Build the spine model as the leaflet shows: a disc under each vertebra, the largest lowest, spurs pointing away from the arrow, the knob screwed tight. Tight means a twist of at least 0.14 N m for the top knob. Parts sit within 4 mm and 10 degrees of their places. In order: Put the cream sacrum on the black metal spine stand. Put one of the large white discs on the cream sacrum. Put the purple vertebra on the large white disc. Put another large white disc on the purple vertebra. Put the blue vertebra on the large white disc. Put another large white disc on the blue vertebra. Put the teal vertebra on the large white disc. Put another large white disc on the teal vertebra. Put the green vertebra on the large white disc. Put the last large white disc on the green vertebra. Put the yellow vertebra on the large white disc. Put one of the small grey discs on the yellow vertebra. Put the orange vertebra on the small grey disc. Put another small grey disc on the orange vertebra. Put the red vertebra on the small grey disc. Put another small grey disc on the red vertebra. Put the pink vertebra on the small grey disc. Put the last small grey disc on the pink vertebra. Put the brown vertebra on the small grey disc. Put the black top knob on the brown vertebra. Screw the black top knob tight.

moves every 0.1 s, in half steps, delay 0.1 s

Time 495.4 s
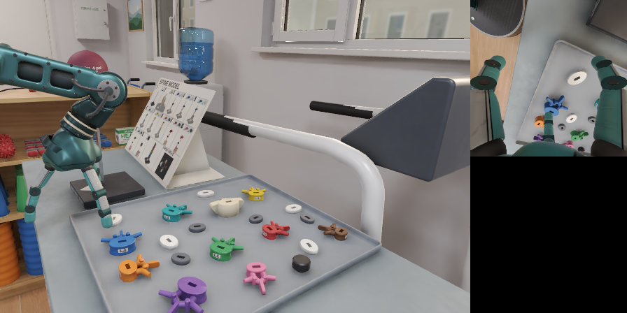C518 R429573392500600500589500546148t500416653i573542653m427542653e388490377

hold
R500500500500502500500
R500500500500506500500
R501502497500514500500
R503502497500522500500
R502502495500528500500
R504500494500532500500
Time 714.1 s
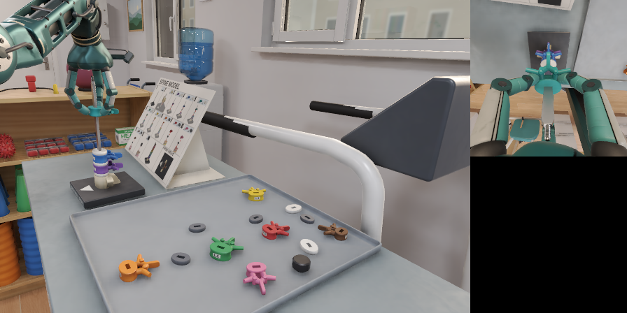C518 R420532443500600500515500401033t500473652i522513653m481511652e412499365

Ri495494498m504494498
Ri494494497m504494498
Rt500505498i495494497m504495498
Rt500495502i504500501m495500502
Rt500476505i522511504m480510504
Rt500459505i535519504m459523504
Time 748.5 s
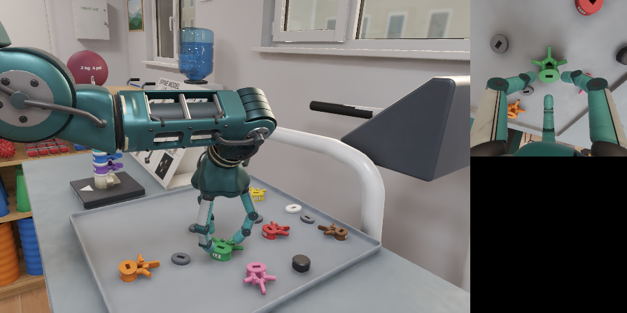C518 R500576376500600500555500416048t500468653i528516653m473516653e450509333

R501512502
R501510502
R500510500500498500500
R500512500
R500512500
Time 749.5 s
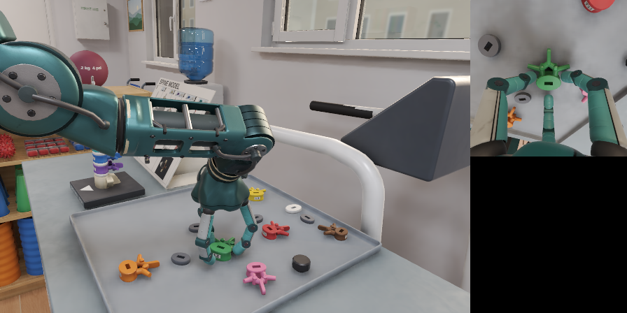C518 R500582376500600500556500417048t500468653i528516653m473516653e452507334

R500508500
hold
R500500500
hold
Rt500502500i499499500m501500500
Rt500506500i495497500m505497500
hold
Rt500506500i495497500m505497500
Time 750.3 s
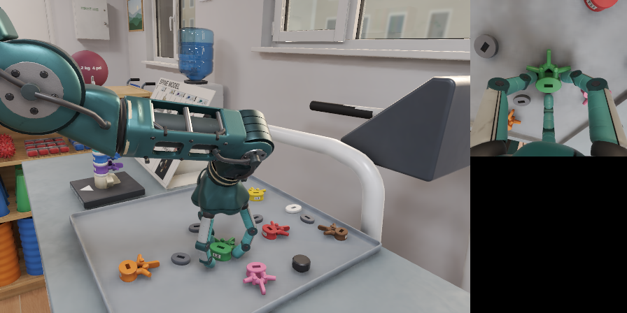C518 R500583376500600500556500417045t500470653i527515653m473515653e452507334

Rt500506500i495497500m505497500
Rt500501500i499499500m505497500
Rm505497500
Rt500500499m505497500
Rt500503499i497498499m501499500
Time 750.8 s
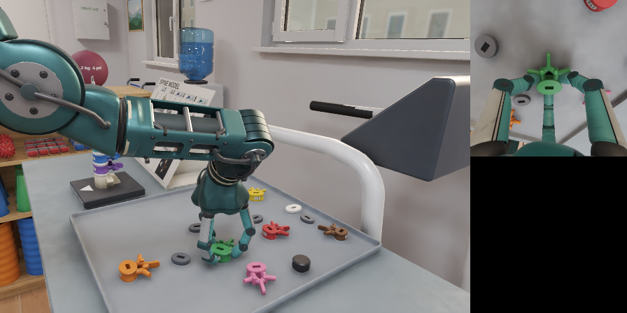C518 R500583376500600500556500417034t500474653i524514653m481511653e452507334

Rt500507497i492496497m505497497
Rt500508497i491494496m506496496
hold
Ri492495497
hold
Rt500506498
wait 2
R500490500
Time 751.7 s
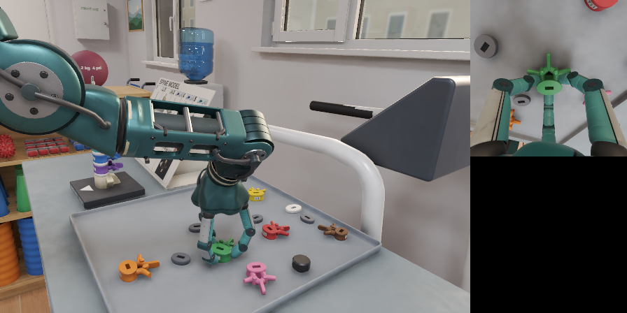C518 R500583376500600500556500417032t500475652i523513653m482510652e452507334

R497478503
R490460508500502500500
R479446517500504500500
R464436529500504500500
R452436537500506500500
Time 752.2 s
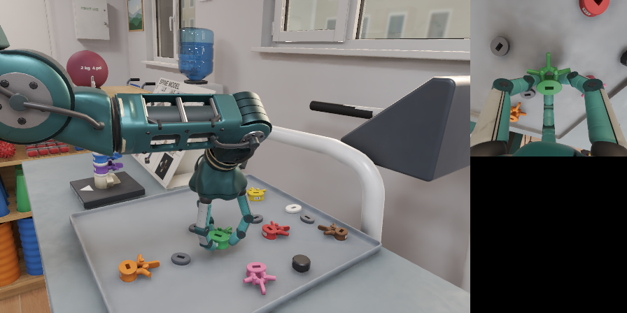C518 R498576377501600500555500416032t500475652i523513653m482510652e448510333

R448436543500508500500
R448438543501508502500
R448438543501508502500
R448438543499508503500
R447440546500508500500
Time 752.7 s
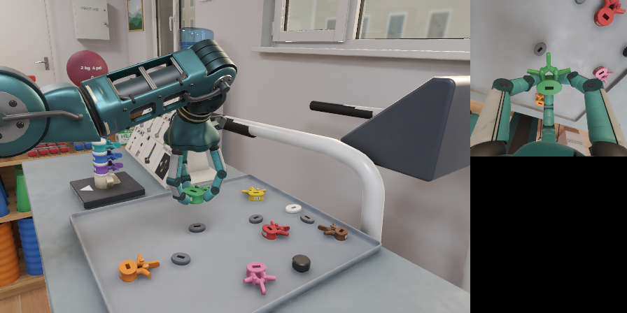C518 R484559388501600501549500413031t500475652i523513653m482510652e439514336

R445440547500510500500
R444440545501510502500
R447438546501510502500
R447440546500508500500
R447442546500508500500
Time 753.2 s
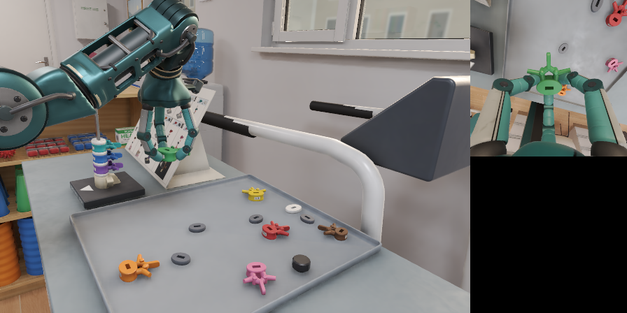C518 R470543400500600501541500409031t500475652i523513653m482510652e435514342

R445442547501510502500
R445440547500510500500
R444442545500510500500
R445442547501510502500
R445442547501510502500
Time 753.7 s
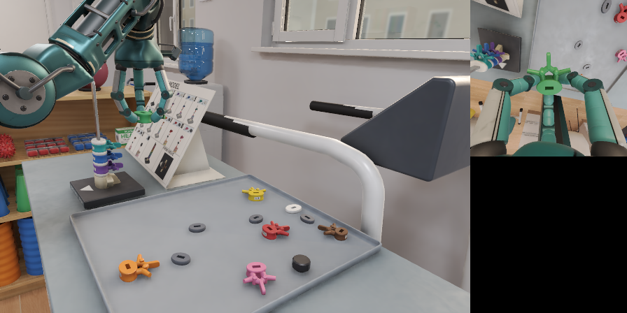C518 R456527413501600500533500406031t500475652i523513653m482510652e431510353

R445442547500510500500
R444440545500512500500
R444440545500512500500
R443442547500510500500
R443446547500510500500
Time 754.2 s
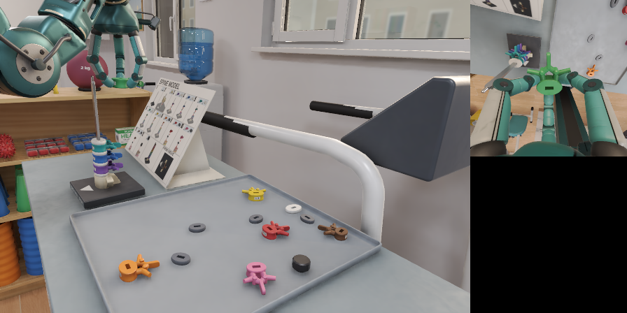C518 R441511425500600500523500403031t500475652i523513653m482510652e427502366

R438460551500512500500
R435478555502514499500
R438498551502510499500
R447510546500506500500
R465514531
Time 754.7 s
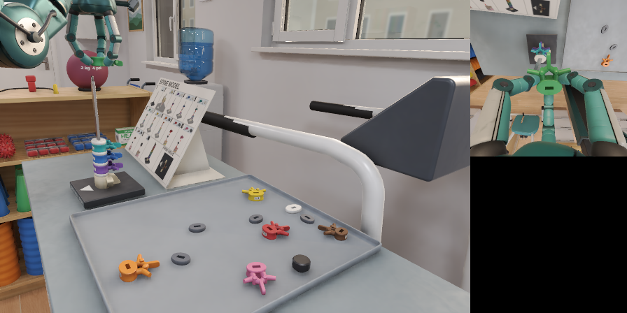C518 R425503438500600500513500401031t500475652i523513653m482510652e417494377

R480512516
R494508507
hold
hold
hold
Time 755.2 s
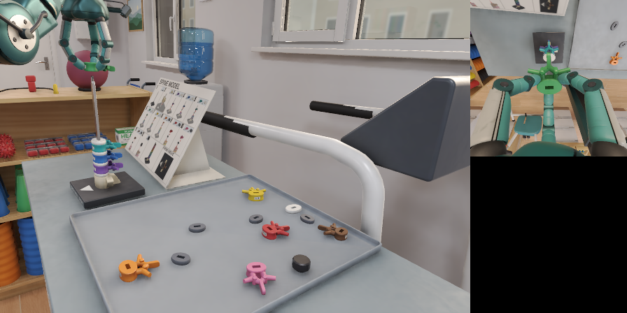C518 R420506443500600500512500401031t500476652i523513653m482511652e413493378

hold
hold
hold
R500500500500502500500
R500504500
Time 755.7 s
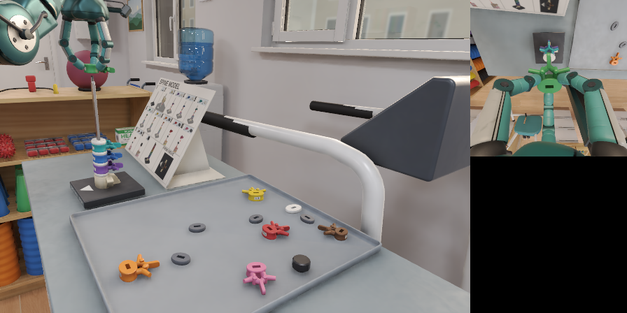C518 R420506443500600500512500401031t500476652i522513653m481511652e414493378

R500506500500502500500
R500506500
R500506500t500504499i492496497m508497497
R502506499
R501504497
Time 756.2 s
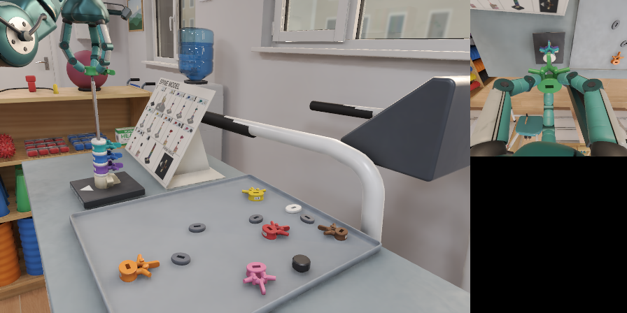C518 R420507443500600500511500401031t500476652i522513653m481511652e413494377

R501504497i492497497m508497497
Ri492497497m508497497
R500502500i492497497m508497497
R500504500i492497497m508497497
R500506500i492497497m508497497
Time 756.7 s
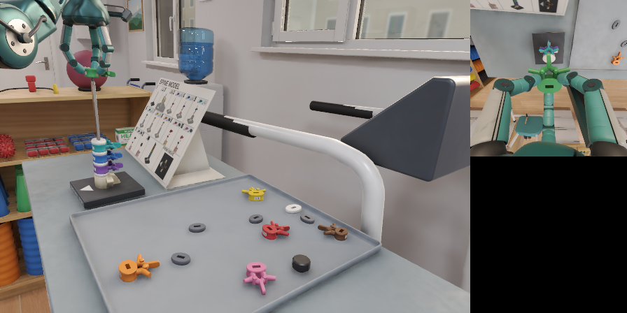C518 R420508443500600500511500401031t500476653i522513653m481511652e413494377

R500506500i491497497m508497497
R500504500i491497497m508497497
R500504500i491497497m508497497
R500506500i491497497m509497497
R500506500i491498497m509497497
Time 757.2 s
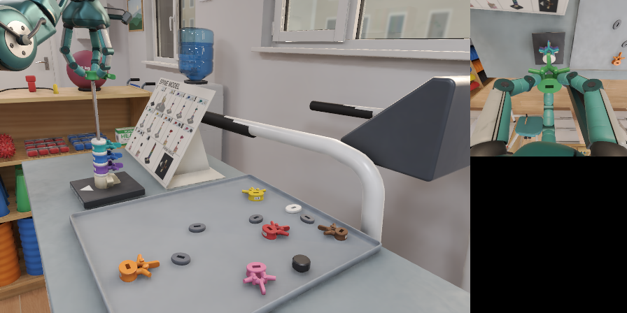C518 R420510443500600500511500401031t500476653i522513653m481511652e413495376

R500506500i491498497m509497497
Ri491498497m509497497
R499502498i491498497m509497496
Ri491498497m509497496
Ri491498497m509497496
Ri491498497m509497497
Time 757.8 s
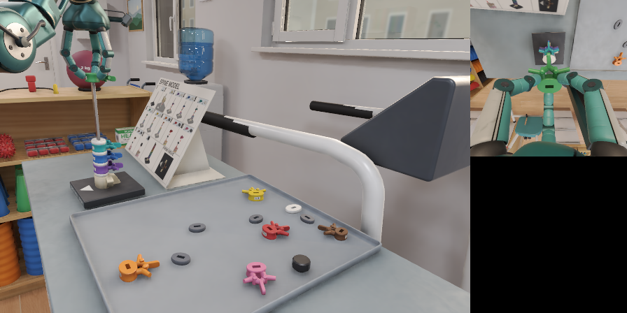C518 R420511443500600500511500401031t500476653i522513653m481511652e413496376

Ri491498497m509497497
Ri491498497m509497497
Ri491498497m509497496
Ri491498497m509497496
R500500500i491498497m509497496
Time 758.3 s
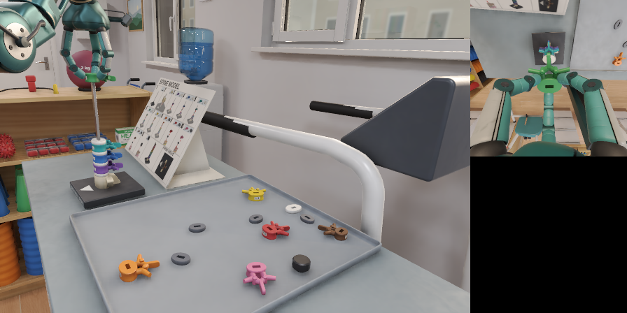C518 R420511443500600500511500401031t500476653i522513653m481511652e413496376

R500504500t500503499i491498497m509497496
R500506500i491498497m509497496
R502508499i491498497m509497497
R500508500i491498497m509497497
R500506500i491498497m509497497
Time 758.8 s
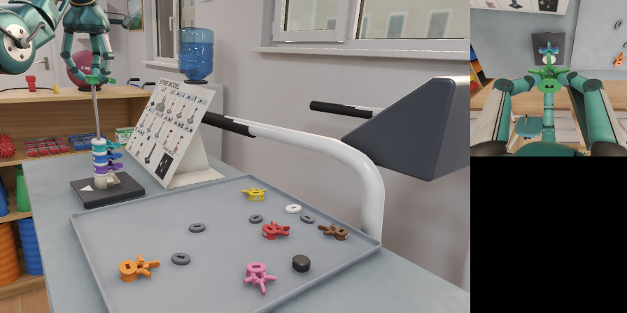C518 R420512443500600500511500401031t500476653i522513653m481511652e413496375

R500506500i491498497m509497496
R500506500t500504499i491498497m509497496
R500508500i492499497m509497496
R500510500i492499498m509497497
R500500500i492499498m509497497
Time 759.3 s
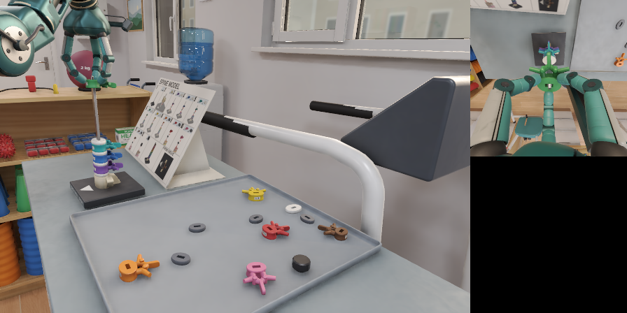C518 R420514443500600500511500401031t500476653i522513652m481511652e413497375

Ri492499498m509497497
Ri491498497m509497496
Ri491498497m509497496
Ri491498497m509497496
Ri491498497m509497496
Ri491498497m509497496
R500502500i491498497m509497496
R500504500i491498497m509497497
R500512500i491498497m509497497
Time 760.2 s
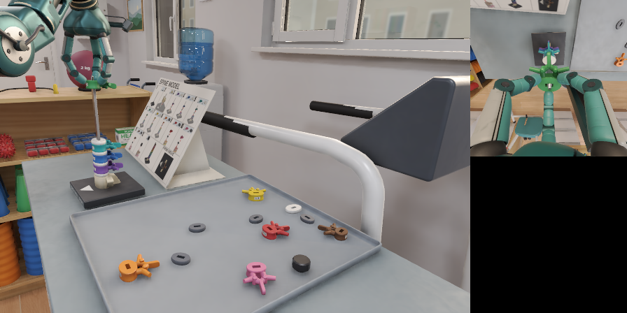C518 R420514443500600500511500401031t500476653i522513653m481511652e413497374

R500524500i491498497m509497497
R500532500i492499497m509497496
R500532500i492498497m509497496
R500530500i491498497m509497496
R500530500i491498498m509497497
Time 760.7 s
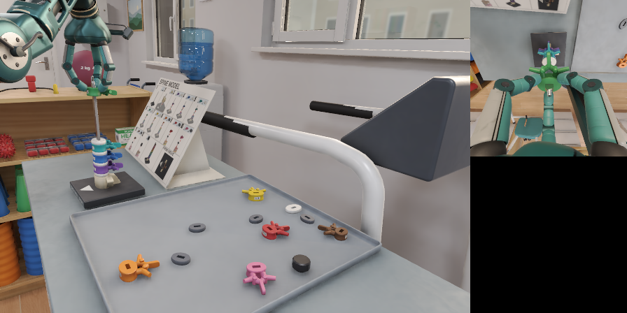C518 R420519443500600500511500401031t500477653i522513653m481511652e413500372

R500530500i491498498m509497497
R500530500i491498497m509497497
R500530500i491498497m509497497
R500530500i492498497m509497497
R500528500i492499497m509497497
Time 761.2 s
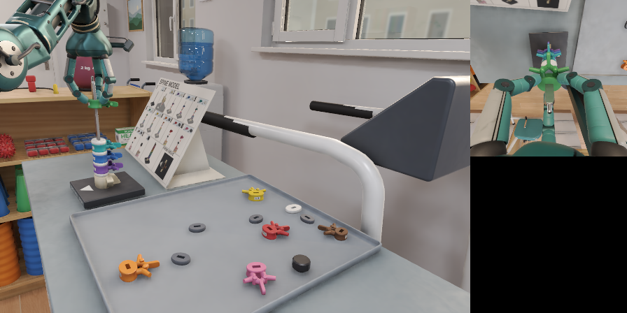C518 R420526443500600500511500401031t500476653i522513653m481511652e412502370

R500526500i492499497m509497496
R500522500i492498497m509497496
R500516500i492498497m509497496
R500508500i492498497m509497497
R500504500i492498497m509497497
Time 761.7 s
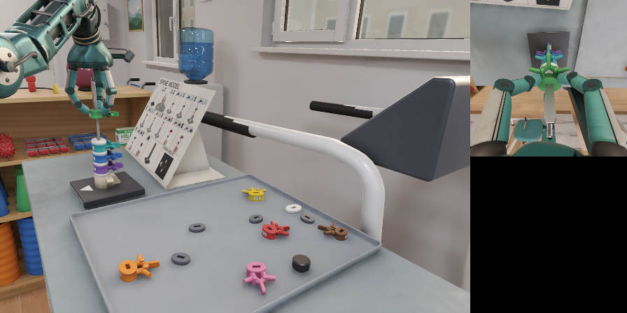C518 R420532443500600500511500401031t500476653i522513653m481511652e412504368

Ri492498497m509497497
Ri492498497m509497496
Rt500503499i492499498m508497497
Rt500501500i497499499m504499499
Rt500499500i501500500m499500500
Rt500499500
Rt500498500i501501500m498501500
Rt500498500i502501500m498501500
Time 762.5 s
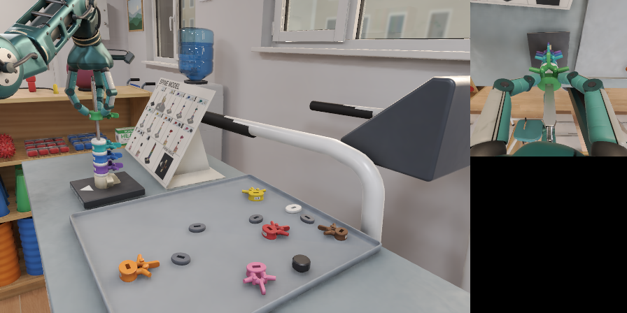C518 R420532443500600500511500401033t500475653i523513653m480512653e412505367

Rt500496500i503502500m497502500
Rt500491500i508504500m491505500
Rt500487500i511507500m487507500
Rt500484500i514508500m484509500
Rt500483500i516509500m484509500
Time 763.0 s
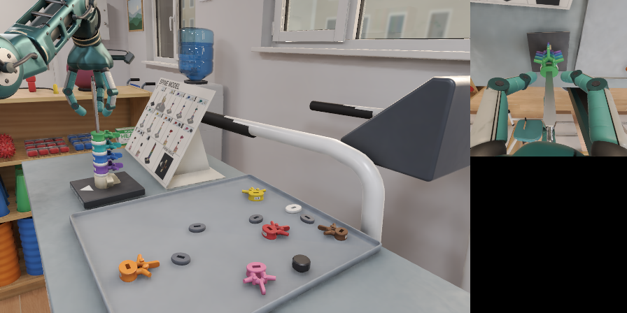C518 R420532443500600500511500401051t500466653i530517653m472516653e412505367

Rt500482499i516509499m483510499
Rt500486499i512507499
hold
Rm496502500
hold
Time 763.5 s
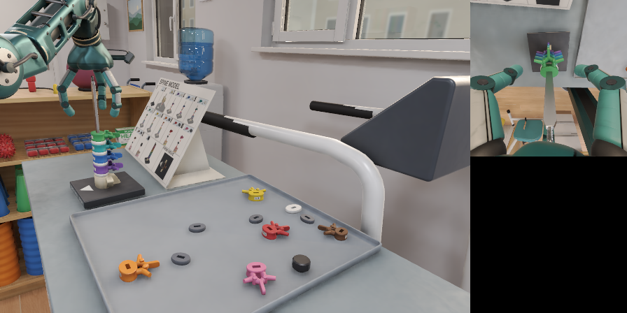C518 R420532443500600500511500401097t500443652i549529652m451528652e412505367

hold
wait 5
R509498496
R520494490
R540488481
R558486474
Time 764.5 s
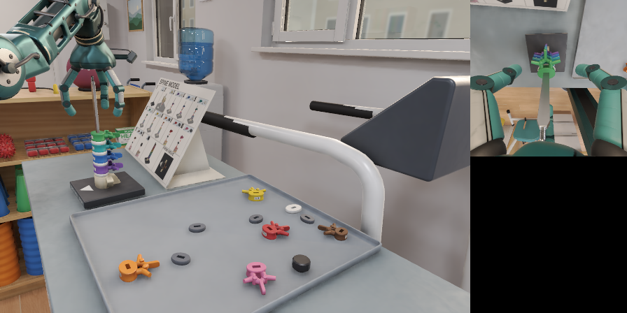C518 R423532442500600500511500401099t500442652i550529652m450529652e413505367

R576488469502502499500
R580490469
R554494479
hold
hold
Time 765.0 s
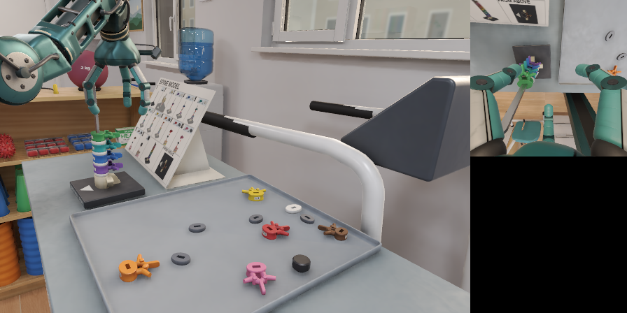C518 R439529435500600501510501401100t500442652i550529652m450529652e421506364

hold
hold
R540498491502504499500t500504500i497498500m503498500
R580498487506508498500t500506500i495497500m505497500
R598496488510510498500
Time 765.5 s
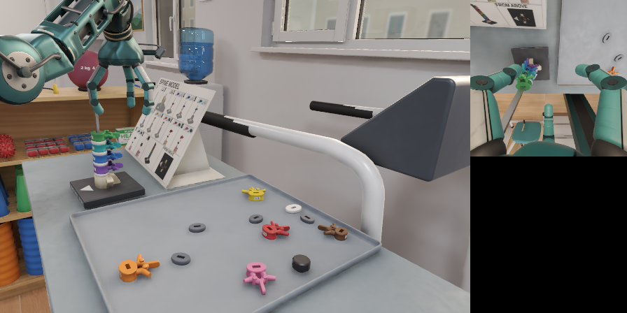C518 R444529435501600502508502400097t500444652i549528652m451528652e422505364

R598494493510510498500t500505500i495497500m505497500
R595494498512512498500t500505500i495497500m504497500
R594494501512512498500t500505500m504497500
R596494500512512498500t500505500i496497500m504497500
R597494502512512498500t500505500i496498500m504498500
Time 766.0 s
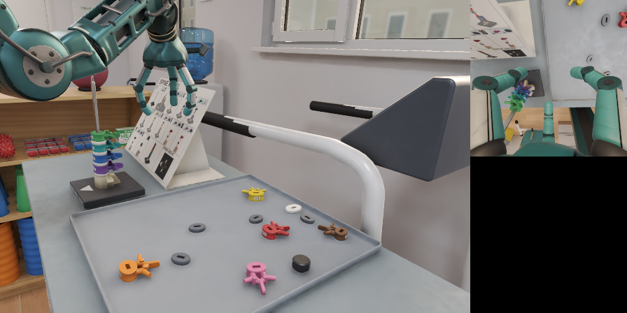C518 R469527434503599512498512401081t500452652i542524652m458524652e434503361

R598496504512514498500t500505500i496498500m504498500
R596498506514514497500t500505500i496498500m504498500
R596500511514516497500t500504500i496498500m504498500
R595502513515516499500t500504500i496498500m504498500
R595504513515514499500t500504500i496498500m504498500
